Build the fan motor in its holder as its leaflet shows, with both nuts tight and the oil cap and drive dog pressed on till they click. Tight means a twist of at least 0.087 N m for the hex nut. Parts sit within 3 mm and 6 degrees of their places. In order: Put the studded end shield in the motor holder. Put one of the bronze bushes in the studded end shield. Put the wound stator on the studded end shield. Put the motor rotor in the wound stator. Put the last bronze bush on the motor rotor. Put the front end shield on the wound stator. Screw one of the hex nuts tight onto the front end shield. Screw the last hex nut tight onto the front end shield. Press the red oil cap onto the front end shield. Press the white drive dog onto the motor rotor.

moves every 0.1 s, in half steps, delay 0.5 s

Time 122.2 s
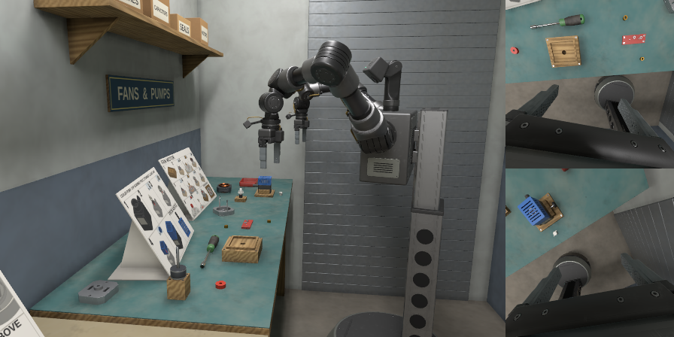C511 R568569800500600500543500590110e629488789 L515564593500600500543500590110e557479548

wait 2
L501498497
L499496496501498502500
L500494493
L502492492504496502500
L502490489504496502500
L502488484504496502500e521500481
L501486483507494503500e525498479
L502484482508492505500e527502473
L504484481508492505500e528508470
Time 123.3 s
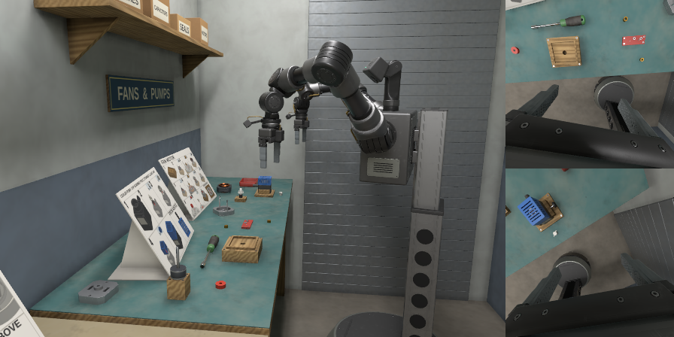C511 R568569800500600500543500590110e629488789 L515562592499600501542499591110e558480546

L505484478509494503500e530512469
L505484478510492505500e533514466
L505484478510492505500e534516464
L507484478513492506500e535520463
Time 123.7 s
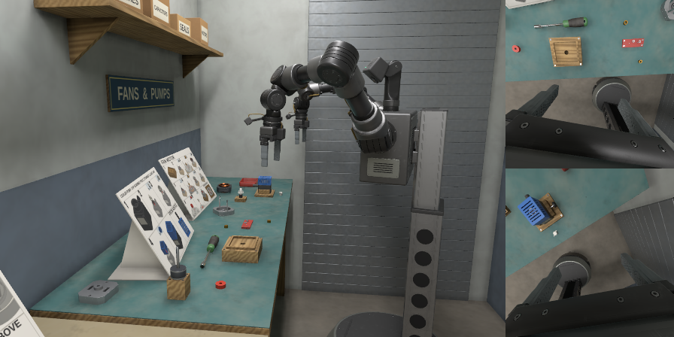C511 R568569800500600500543500590110e629488789 L515560589497600505538496592110e563480541

L509484480515492505500e534524461
L509486480515492505500e536528460
L510488482517494503500e534532461
L509490485518494505500e531538460
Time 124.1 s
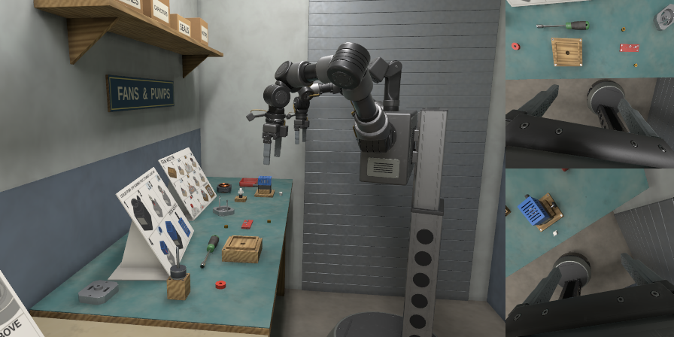C511 R568569800500600500543500590110e629488789 L516557585493599512534491594110e570483534

L508490487518496505500e530542461
L509492492519496504500e526546464
L508494495519498504500e525550465
L509494499522498505500e521554467
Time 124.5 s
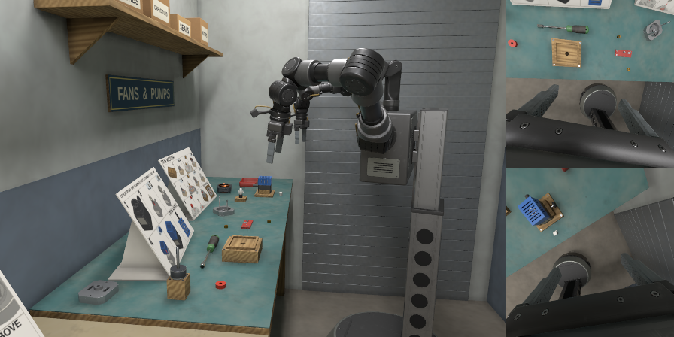C511 R568569800500600500543500590110e629488789 L518554581488597522529482594110e577489526

L508496505522500505500e515556469
L507494510522502505500e509560473
L505494516522506505500e501560480
L505492518522508505500e496560483
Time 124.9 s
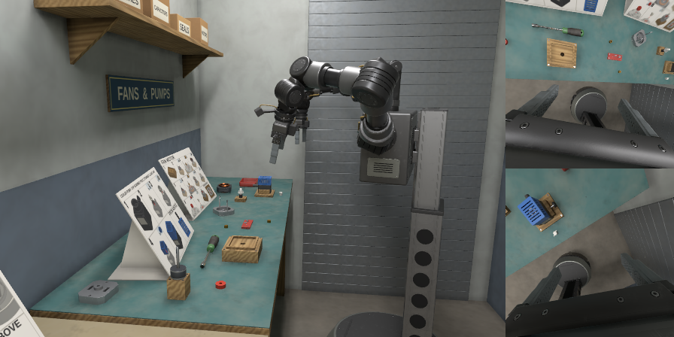C511 R568569800500600500543500590110e629488789 L520552578484592535527470592110e583499518

L504490524520508506500e491560487
L504488528520510506500e485558491
L505486533519512507500e479554497
L502482537519514507500e473552499
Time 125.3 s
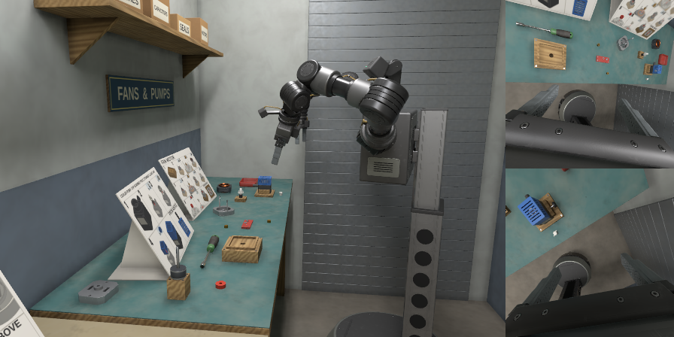C511 R568569800500600500543500590110e629488789 L521551579481585549529457586110e586511512

L503480541516514506500e468546502
L503474541514516507500e464536507
L506472542514518510500e463534510
L508466545514518510500e461528513
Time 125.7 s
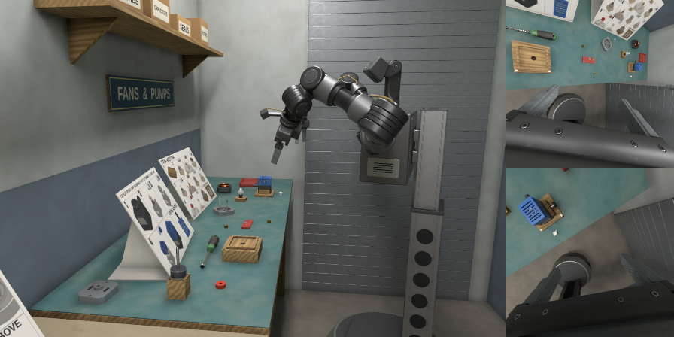C511 R568569800500600500543500590110e629488789 L522548586481574564538445575110e583523510

L510466544511518510500e459518515
L511464543508520512500e457510518
L511460543507520514500
L515460541504518514500
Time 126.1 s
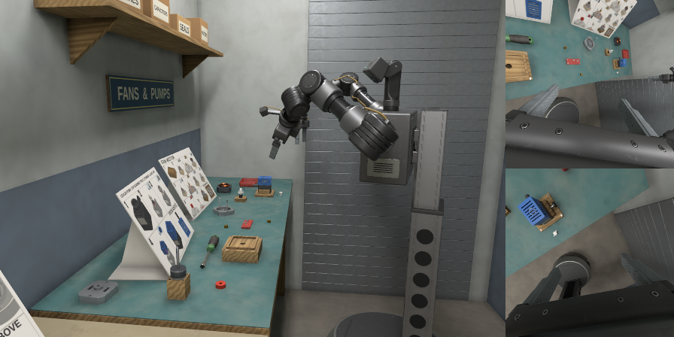C511 R568569800500600500543500590110e629488789 L523543594485566574549440563110e576532511

L517456537503518515500e463488520
L519456536502518513500e462484522
L508460542498512508500e454476532
L493496555489508498500e451460539
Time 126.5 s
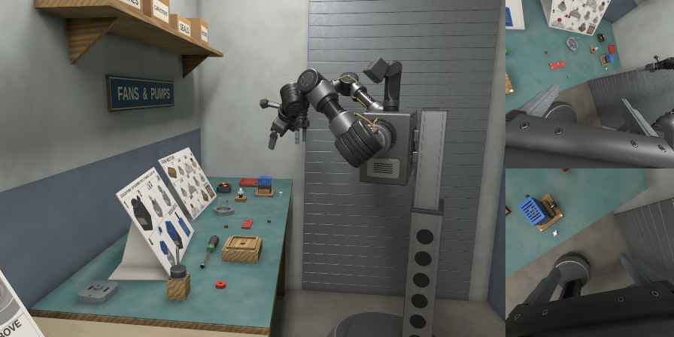C511 R568569800500600500543500590110e629489788 L525535603491560579562441552110e567534515

L484536563477508491500e449448546
L483562561468508487500e447444551
L488570551466506489500e452446551
L491566537467504493500e462450548
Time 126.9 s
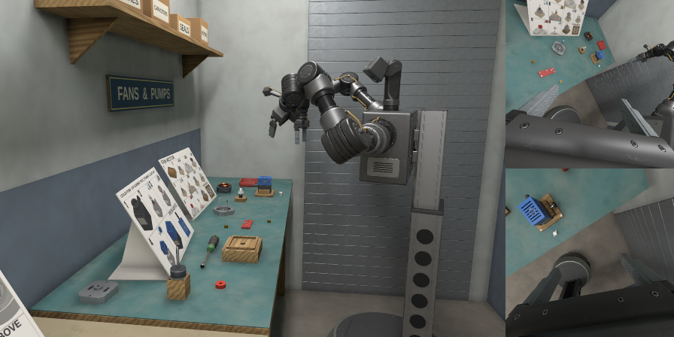C511 R568569800500600500543500590110e629488789 L528528610494559581572447544110e558531520

L493564526468504495500e468450547
L493560514466502496500e474450548
L490554507467500497500e477448546
L490550499467498500500e483450544
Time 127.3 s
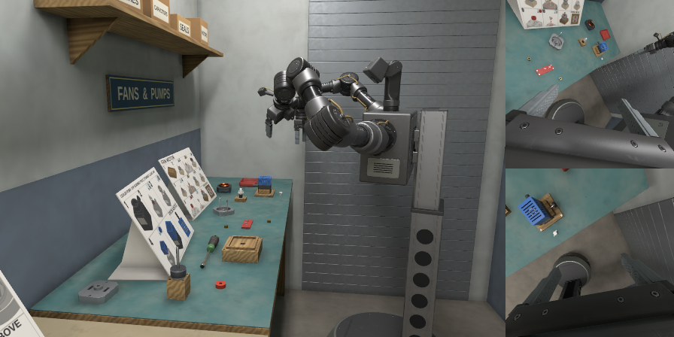C511 R568569800500600500543500590110e629488789 L525535622503572570571450549110e548521530

L490544492468498502500e489450541
L490540485471496502500e494454538
L488534482473496503500e497456535
L487530477473496503500e499458534
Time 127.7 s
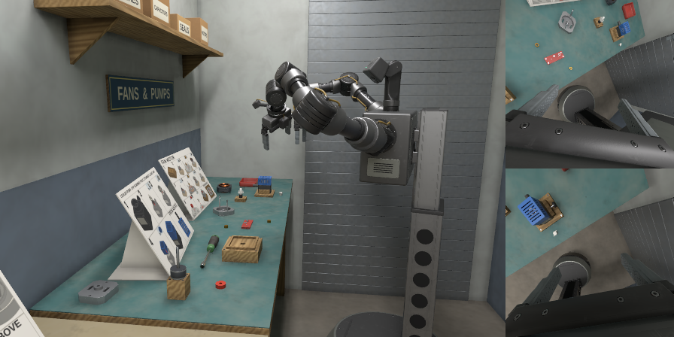C511 R568569800500600500543500590110e629488789 L523550627508587549570461559110e542510539

L489524476476496504500e501462531
L488520474476496504500e501464528
L490514473479496504500e503468527
L491512475482494505500e505472523
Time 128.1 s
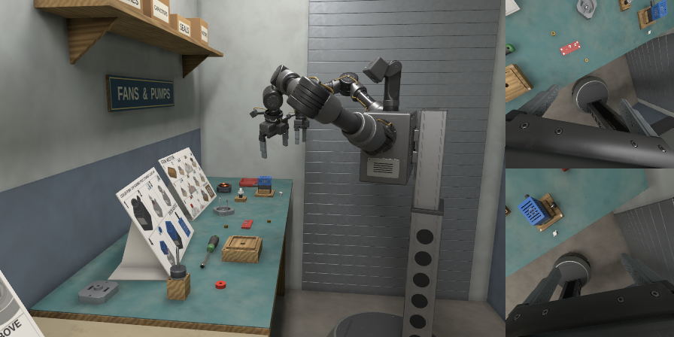C511 R568569800500600500543500590110e629488789 L520559624506596529569475568110e540501547

L492508477483494504500e505476518
L493506478485496503500e504478517
L494504483489498502500e503482512
L496504486492498503500e504486509
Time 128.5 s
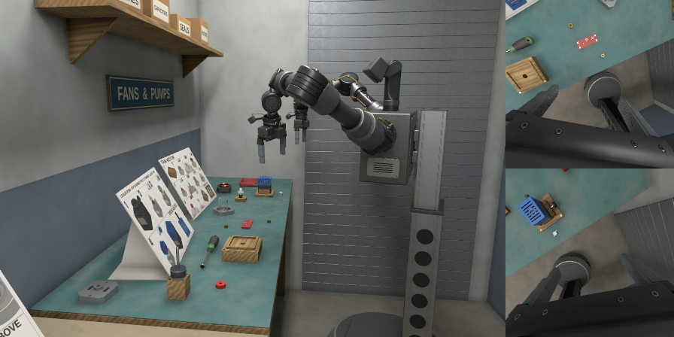C511 R568569800500600500543500590110e629488789 L518563620504599515568487572110e540493553

L496502491494498502500
L498500494
hold
hold
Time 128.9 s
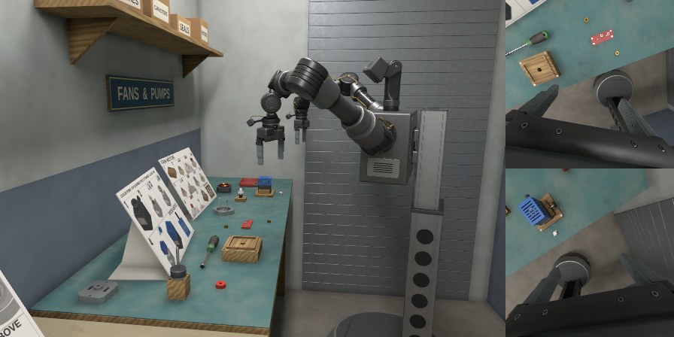C511 R568569800500600500543500590110e629488789 L516564615501600503566497575110e541489557

hold
B501500502
B502500509
B505500519
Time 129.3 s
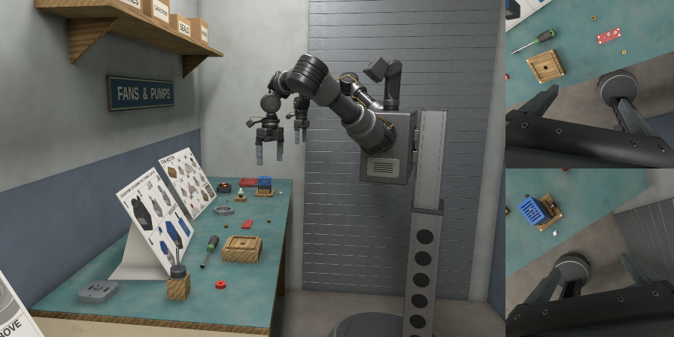C511 R568569800500600500543500590110e629488789 L516565613500600500565500576110e541488557

B508500529
R495500496 L498502497 B511500538
L498502497 B514501547
B516501556
B517501561
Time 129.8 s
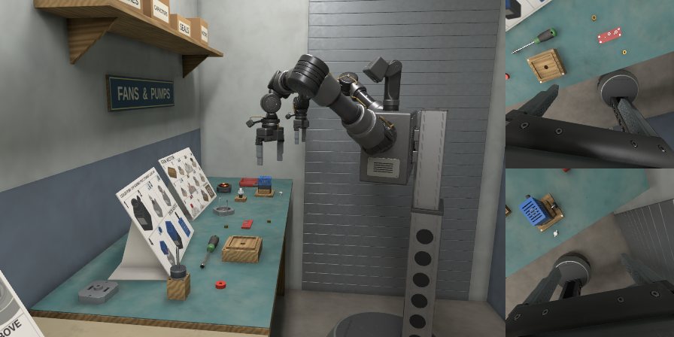C511 R565569800500600500542500591110e624488789 L516564611500600500564500577110e543488555

R499498498 L501500497 B519501567
B521501573
B522502577
R499500498 B523502580
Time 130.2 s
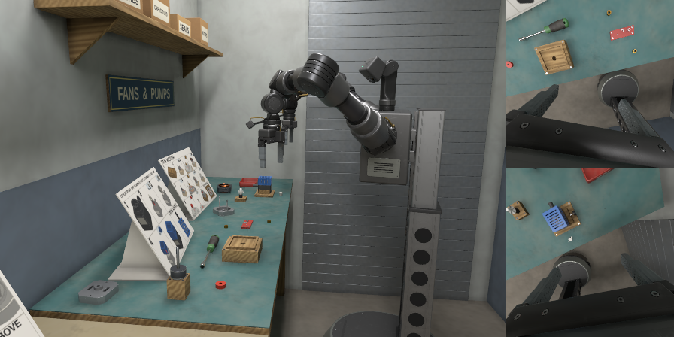C511 R542569789500600500530500595110e600488785 L517565597500600500554500584110e552488543

L501500497 B523502581
B523502580
B524502581
B523502578
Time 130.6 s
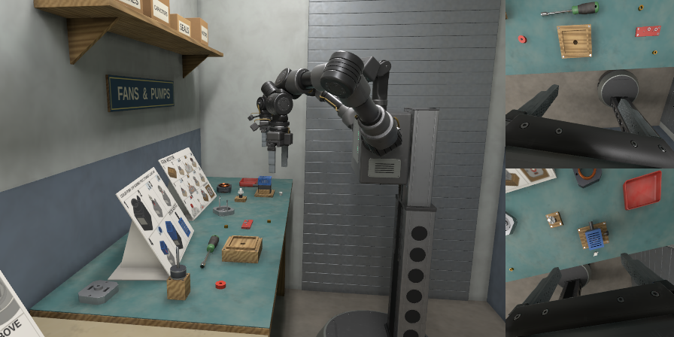C511 R504569763500600500507500600110e564488774 L525565569500600500532500595110e569488527

B521502575
B520502571
B519501565
B517501558
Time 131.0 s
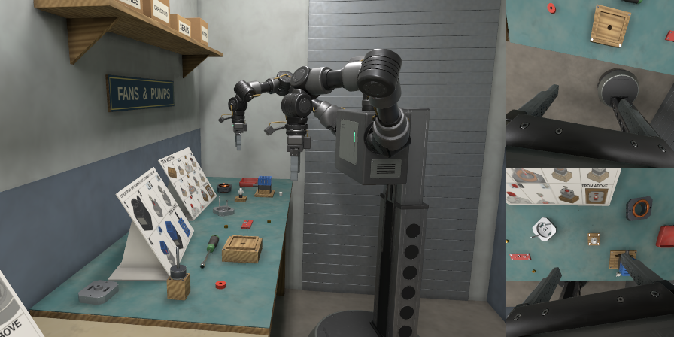C511 R475569731500600500486500599110e528488752 L537565547500600500511500599110e592488513

L499500503 B514501551
B512501544
R502500503 B510501534
B507501525
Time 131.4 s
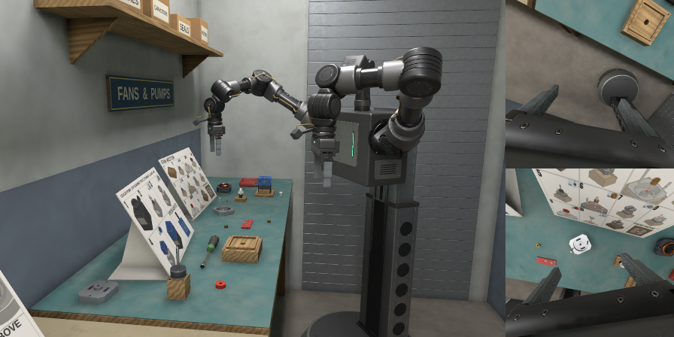C511 R453569693500600500464500593110e501488726 L554565527500600500489500599110e614488507

L499498503 B504501515
R501498504 L498498504
hold
R501500504
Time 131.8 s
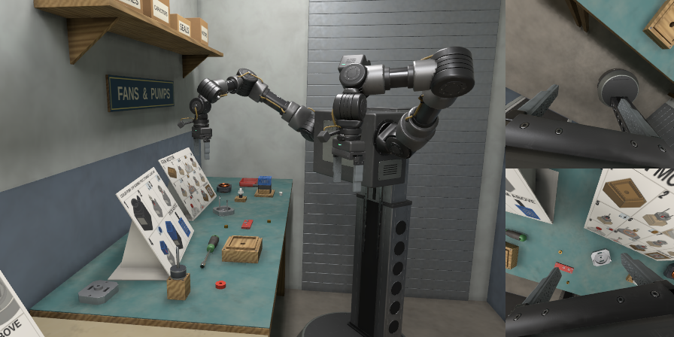C511 R443569664500600500450500587110e487488708 L568565516500600500474500597110e629488505

hold
hold
R507510507500488500500
R515524519500474500497
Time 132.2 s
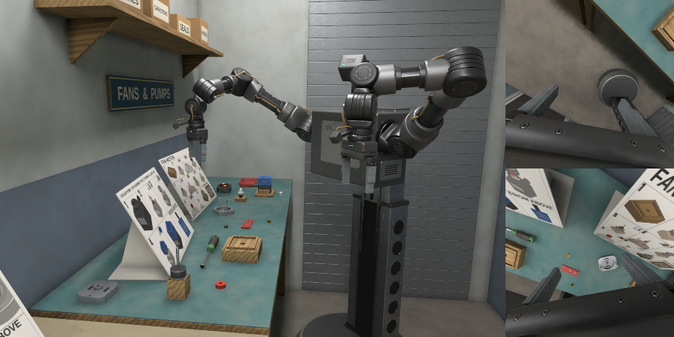C511 R442569660500600500448500585110e485488704 L570565514500600500472500596110e631488505

R526546536500454500507
R534562549500438500504e493536569
R544576560500422500500e489556586
R549582564500412500500e495560587
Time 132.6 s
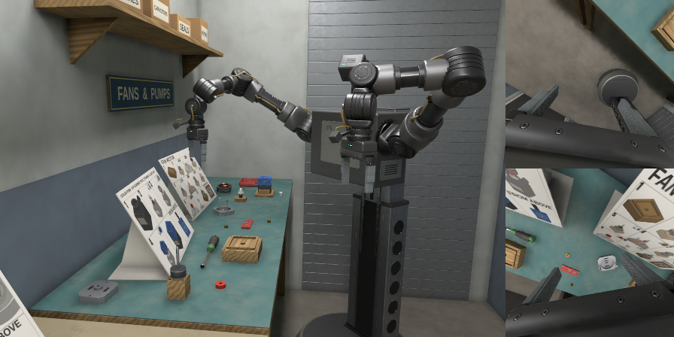C511 R442569660500600500447500585110e485488706 L570565514500600500472500596110e631488505

R553580566500410500500e500564584
R556578568501408497500e506562582
R554574568502408499500
R550572563500414500500e514562569
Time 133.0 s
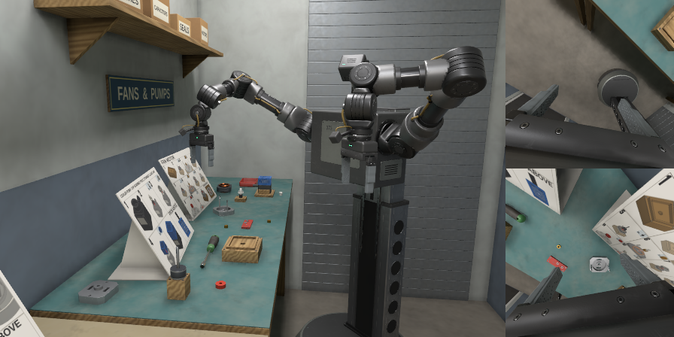C511 R449582670500600500415500553104e483496719 L571565514500600500472500596110e631488505

R543570551500426500503e512562559
R532564539500444500500e508558542
R517550522500466500500e501546523
R509536511500484500495e499532510
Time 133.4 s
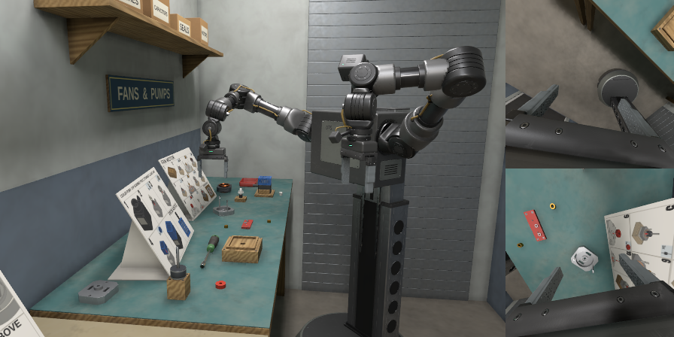C511 R459596682500600500400500498104e484508736 L571565514500600500472500596110e631488505

R504522502
R503514501
R500504500
hold
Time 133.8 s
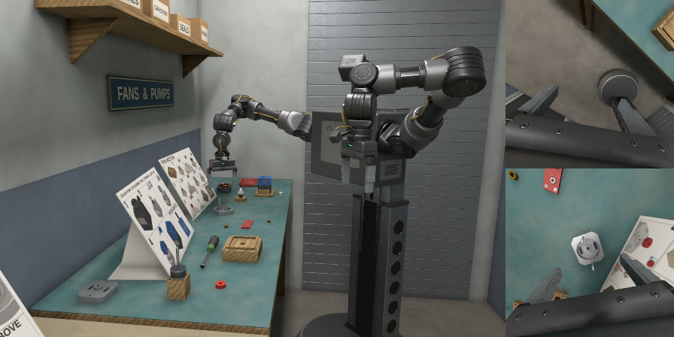C511 R467611692500600500413500450107e486520745 L571565514500600500472500596110e631488505

hold
hold
hold
R499512498
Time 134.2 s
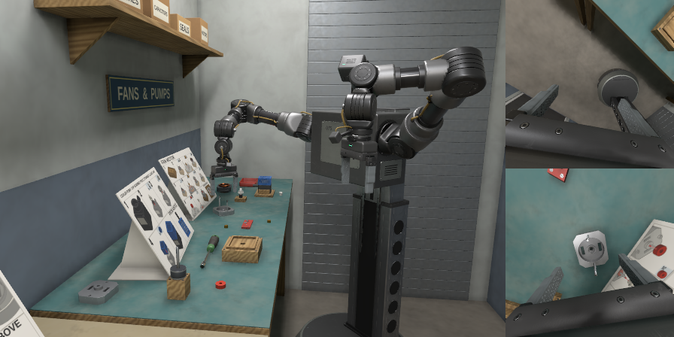C511 R467615693500600500414500448102e486522746 L571565514500600500472500596110e631488505

R499526498
R498544497e489528490
R495554496e487538492
R496562498e488546493
R498560497499500498500e490544492
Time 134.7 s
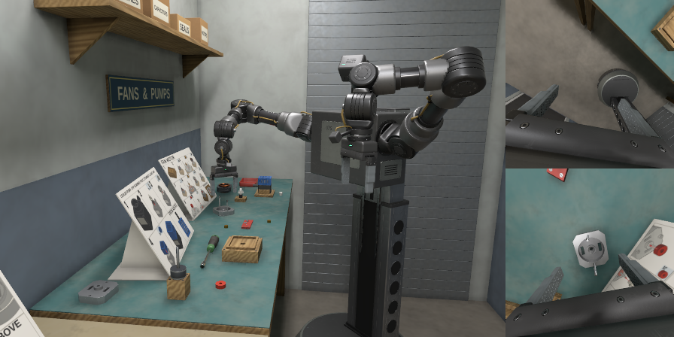C511 R467615693500600500414500449102e485522745 L571565514500600500472500596110e631488505

R501548497e493536493
R499532498e496524498
R499520498e499520498
R500510500e500512500
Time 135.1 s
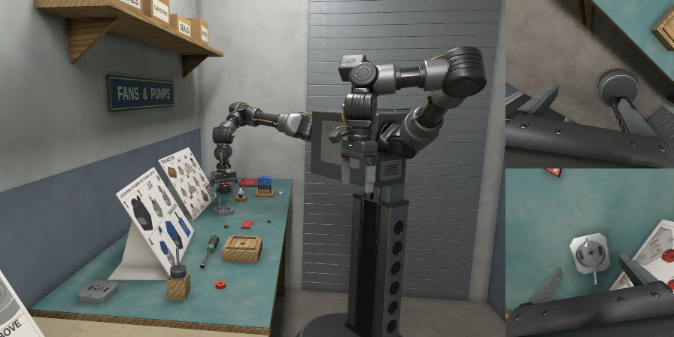C511 R466624692500600500414500449102e483529743 L571565514500600500472500596110e631488505

Re500508500
hold
hold
R500500500
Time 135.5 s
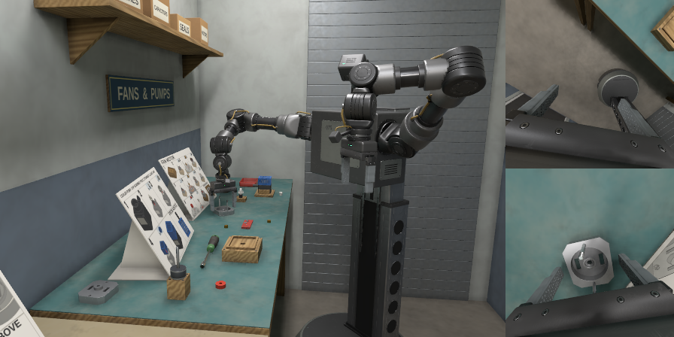C511 R466634692501600500414501449102e482535742 L571565514500600500472500596110e631488505

hold
R500500500500500500460
R500500500500500500460
R500500500500500500460
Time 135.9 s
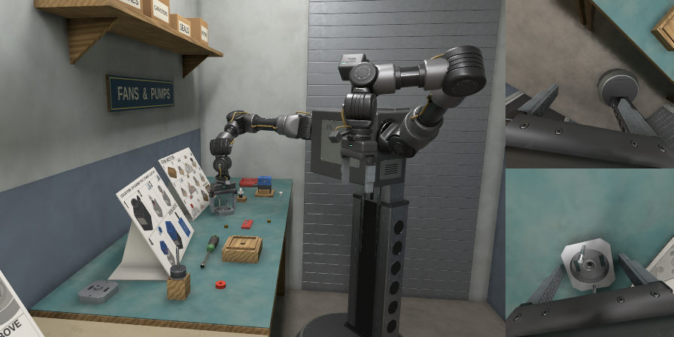C511 R466634692500600500414500449102e482536743 L571565514500600500472500596110e631488505

R500500500500500500460
R500500500500500500490
R500500500500500500490
R500492500500500500490
R500480500
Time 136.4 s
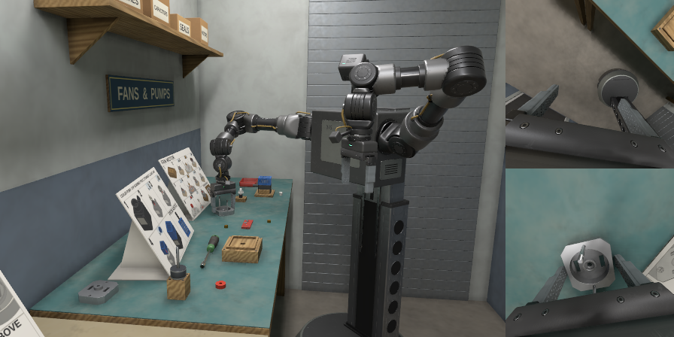C511 R466634692501600500414500449080e482536743 L571565514500600500472500596110e631488505

R500458500
R501438502
R500434500
R500448500
R502468499
